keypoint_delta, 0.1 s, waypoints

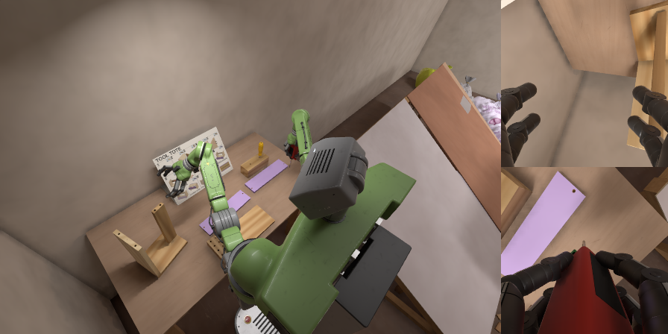R 275 930 972, 2 100 4, 100 -2 -7, 21, tips 19 -18 145, 18 19 146, -18 16 145, -18 -16 145. L -351 856 666, -71 68 -18, 48 28 -83, 100, tips 18 58 147, 18 -58 147, -18 -58 147, -18 57 146. Base. Camera 1158, 3 74 68, 100 -3 0

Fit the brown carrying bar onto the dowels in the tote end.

R500499499515500499487500501t498535480i507451466m507452461r507548462 L458471491546538538498501465t500500500i500500500m500500500r500500500 B500500500
